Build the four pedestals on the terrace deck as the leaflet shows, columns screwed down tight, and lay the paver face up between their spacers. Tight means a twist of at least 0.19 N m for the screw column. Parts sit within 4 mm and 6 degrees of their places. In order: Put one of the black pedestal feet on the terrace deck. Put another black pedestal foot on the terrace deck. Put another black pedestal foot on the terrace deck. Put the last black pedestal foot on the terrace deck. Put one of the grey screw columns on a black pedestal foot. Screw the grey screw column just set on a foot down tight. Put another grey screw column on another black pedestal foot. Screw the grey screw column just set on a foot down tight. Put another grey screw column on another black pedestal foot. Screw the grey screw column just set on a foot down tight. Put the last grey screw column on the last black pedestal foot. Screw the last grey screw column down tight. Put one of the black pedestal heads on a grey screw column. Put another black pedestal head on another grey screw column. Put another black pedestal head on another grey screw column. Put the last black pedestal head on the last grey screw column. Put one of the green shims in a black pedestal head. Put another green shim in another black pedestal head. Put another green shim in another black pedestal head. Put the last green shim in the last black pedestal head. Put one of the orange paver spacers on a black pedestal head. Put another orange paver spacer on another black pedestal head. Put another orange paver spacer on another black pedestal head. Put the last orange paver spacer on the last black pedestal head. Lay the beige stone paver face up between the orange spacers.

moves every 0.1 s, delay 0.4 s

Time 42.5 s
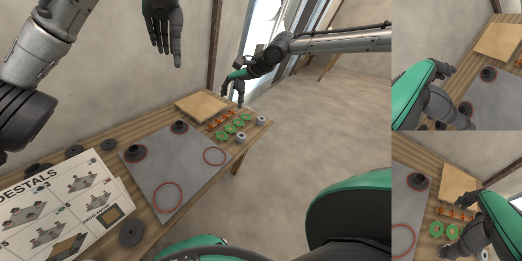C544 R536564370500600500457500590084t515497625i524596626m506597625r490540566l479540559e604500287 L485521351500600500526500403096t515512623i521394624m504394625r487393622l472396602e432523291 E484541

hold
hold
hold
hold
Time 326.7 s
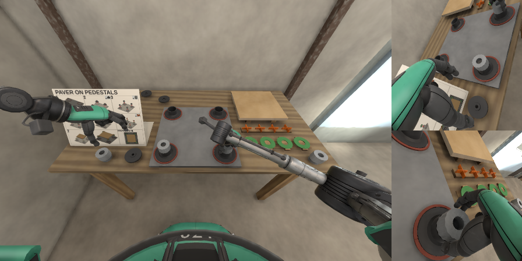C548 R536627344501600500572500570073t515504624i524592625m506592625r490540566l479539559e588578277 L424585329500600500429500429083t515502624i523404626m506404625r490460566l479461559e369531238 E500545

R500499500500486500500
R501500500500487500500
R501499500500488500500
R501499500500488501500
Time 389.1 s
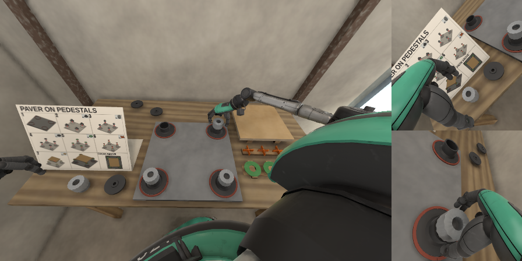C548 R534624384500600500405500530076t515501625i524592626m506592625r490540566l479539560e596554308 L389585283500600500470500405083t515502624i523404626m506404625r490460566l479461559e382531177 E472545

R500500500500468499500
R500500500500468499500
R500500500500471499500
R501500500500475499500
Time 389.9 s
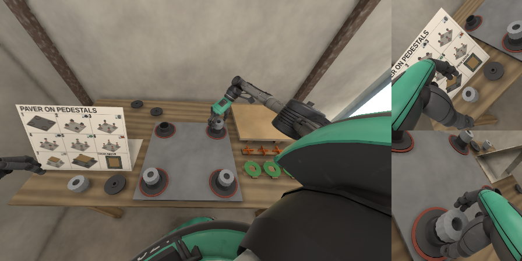C548 R534624384499600500419499442076t515501625i524592626m506592625r490540566l479539560e571559323 L389585283500600500470500405083t515502624i523404626m506404625r490460566l479461559e382531177 E472545

R501500500
hold
Rt500502500i500499500m500497500
Rt500504500i500496500m500495500
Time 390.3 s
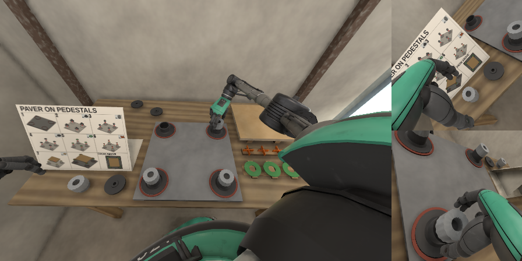C548 R534624384499600499432499427076t515501625i524592626m506592625r490540566l479539560e563557326 L389585283500600500470500405083t515502624i523404626m506404625r490460566l479461559e382531177 E472545

Rt500504500m500495500
Rt500504500i500497500m500495500
Rt500504500i500496500m500495500
Rt500504500m500495500
Rt500504500i500496500m500495500
Rt500504500i500496500m500495500
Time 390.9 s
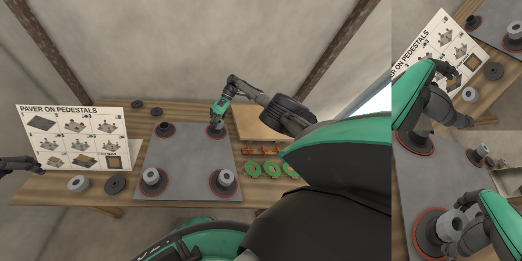C548 R535624384500600499432499427069t515504625i524589626m506588626r490540566l479539560e563557326 L389585283500600500470500405083t515502624i523404626m506404625r490460566l479461559e382531177 E472545

Rt500504500i500496500m500495500
Rt500504500i500496500m500499500
Rt500499500i500496500
Ri500495500
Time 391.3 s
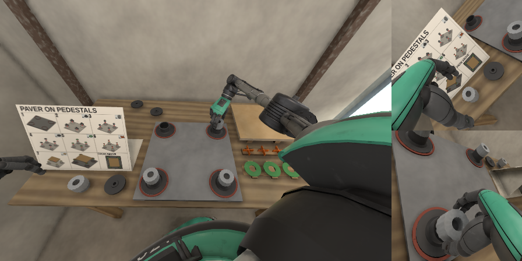C548 R535624384500600499432499427060t515509625i524585626m506582626r490540566l479539560e563557326 L389585283500600500470500405083t515502624i523404626m506404625r490460566l479461559e382531177 E472545

Ri500499500
Rt501513499i500496499m500494498r500500499l500500499
Rt502526496i499489498m500488497r500500497l501500497
Rt502535492i499484497m499484495
R500500500500502500500t502533493r500500497l501501497
R500501500500506500500t502534492i498482497m500482495r500500497l501500497
R500502500500510500500l500500498e514501495
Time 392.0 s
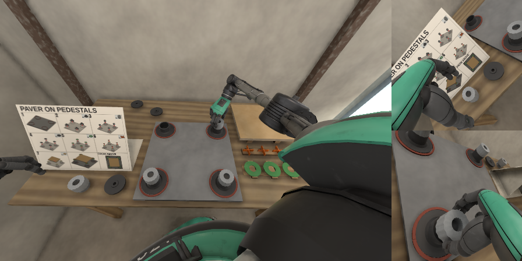C548 R535624384500600500432499427054t515511624i524579626m506579625r490540566l479539560e563557326 L389585283500600500470500405083t515502624i523404626m506404625r490460566l479461559e382531177 E472545

R500502500500513500500r500500497l500500498
R500503500500516500500
R500503500500518500500t504534492r500501497l500501498
R500503500500519500500
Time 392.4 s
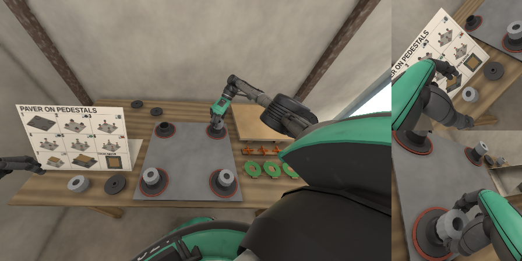C548 R535624384500600499429499430050t514513624i524578625m506579625r490540562l479539556e564558326 L389585283500600500470500405083t515502624i523404626m506404625r490460566l479461559e382531177 E472545

R500503500500520500500
R500503500500520500500r500501498l500501499
R500503500500519500500
R501503500500519500500
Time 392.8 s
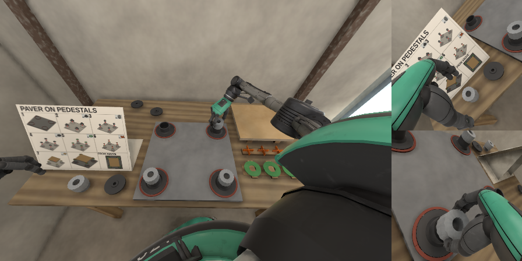C548 R534624384500600500415500447050t514513624i524578625m507579625r490540559l479540553e573559323 L389585283500600501470501405083t515502624i523404626m506404625r490460566l479461559e382531177 E472545

R501503500500520500500t505534492r500501499l500501499
R501503500500520500500
R501503500500519500500
R501503500500519500500e517491490
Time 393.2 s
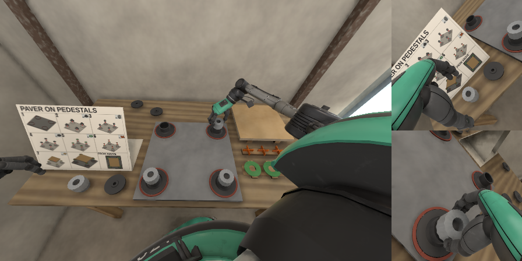C548 R534624384500600500404500473050t514513624i524577625m507578625r490542557l478541552e582559318 L389585283500600501470501405083t515502624i523404626m506404625r490460566l479461559e382531177 E472545

R501503500500520500500
R501503500500520500500
R501503500500519500500
R501503500500519500500
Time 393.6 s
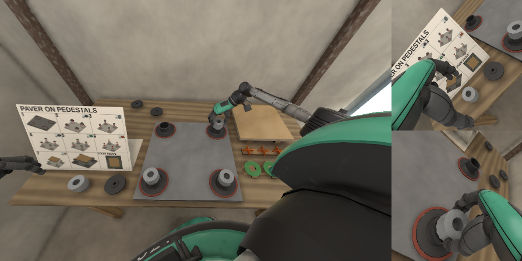C548 R534624384500600500400500501050t515513624i524578625m507578625r490542556l478542551e590558313 L389585283500600500470501405083t515502624i523404626m506404625r490460566l479461559e382531177 E472545

R501502500500519500500
R501503499500519500500
R501503499500520500500
R501503499500520500500
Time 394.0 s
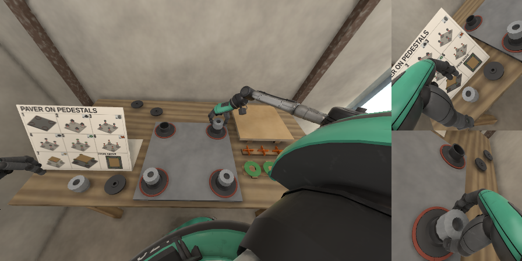C548 R534624384500600500404500529050t515513624i524578625m507578625r490542556l478542551e596554309 L389585283500600500470501405083t515502624i523404626m506404625r490460566l479461559e382531177 E472545

R501503499500519500500
R501503499500519500500
R501503499500519500500
R501503499500519499500
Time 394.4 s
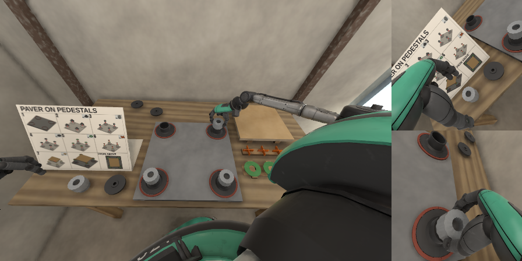C548 R534624384500600500416500555050t516513624i524578625m507578625r490542556l478542551e600550306 L389585283500600500470500405083t515502624i523404626m506404625r490460566l479461559e382531177 E472545

R501503499500520499500
R501503499500520500500
R501503499500520500500
R501503499499519500500
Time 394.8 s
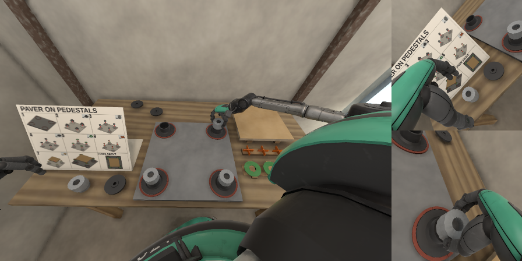C548 R534624384499600500435499576050t516513624i524578625m507578625r490542556l478542551e602548305 L389585283500600500470500405083t515502624i523404626m506404625r490460566l479461559e382531177 E472545

R501503499499519499500
R501503499500520499500
R501503499500520499500
R501503499500520500500
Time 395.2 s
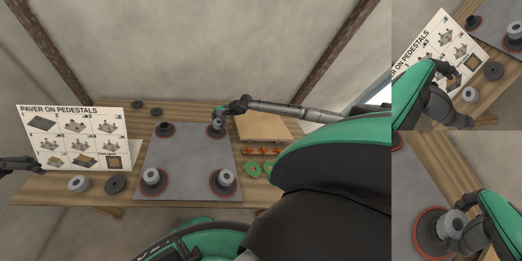C548 R534624384499600501459499591050t516513624i524578625m507578625r490542556l478542551e602549305 L389585283500600500470501405083t515502624i523404626m506404625r490460566l479461559e382531177 E472545

R501503499500519500500
R501503499499519499500
R500503499499520499500
R500503499500520499500e488511506
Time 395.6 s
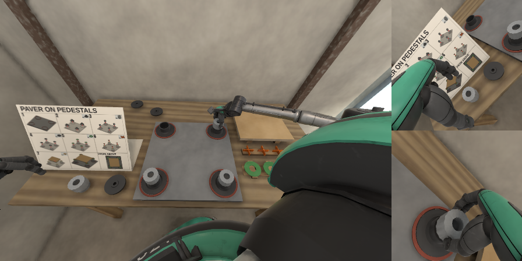C548 R534624384500600501486499599050t516513624i524578625m507578625r490542556l478542551e600552305 L389585283500600500470500405083t515502624i523404626m506404625r490460566l479461559e382531177 E472545

R500503499500519500500t502534492m499483496
R500503499499519500500
R500503499499520500500
R500503499499520499500
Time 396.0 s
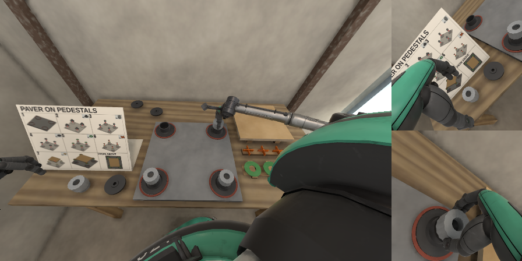C548 R534625384500600500514500599050t516513624i524578625m507578625r490542556l478542551e597557307 L389585283500600500470500405083t515502624i523404626m506404625r490460566l479461559e382531177 E472545

R500503499499520499500
R500503499499519499500
R500503499500519500500
R500503498500520500500
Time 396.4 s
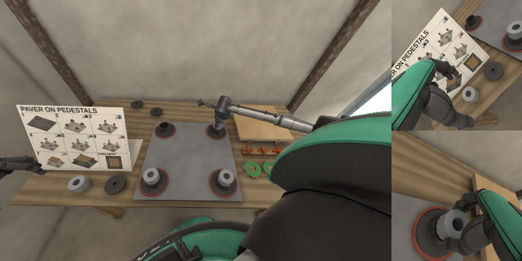C548 R534625384499600501541500591050t516513624i524578625m506579625r490542556l478542551e591562309 L389585283500600500470500405083t515502624i523404626m506404625r490460566l479461559e382531177 E472545

R500503498499520500500
R500503499499519500500
R500503499499519499500
R500502498499518499500
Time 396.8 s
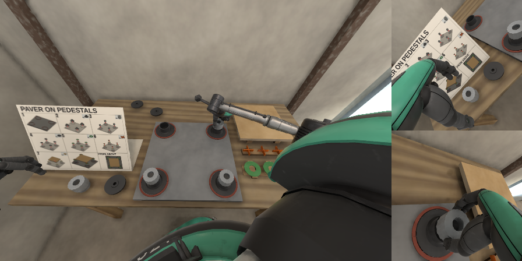C548 R534625384500600501565499576050t515513624i524578625m506579625r490542556l478542551e585567311 L389585283500600500470500405083t515502624i523404626m506404625r490460566l479461559e382531177 E472545

R500503498499515500500
R499503498499511500500
R499503498499508500500t501534492
R499503498499505500500
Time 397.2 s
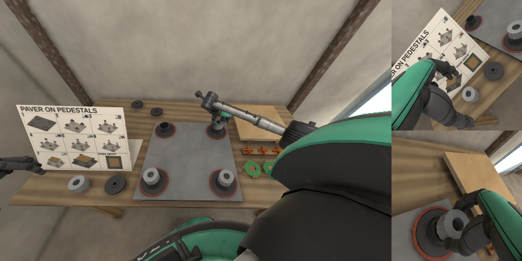C548 R534625384500600501584499555050t516513624i524578625m506578625r490542556l478542551e577571313 L389585283500600500470501405083t515502624i523404626m506404625r490460566l479461559e382531177 E472545

hold
hold
R500502498t500517498i499491499m500491499
Rt501500500i500500501m500499500
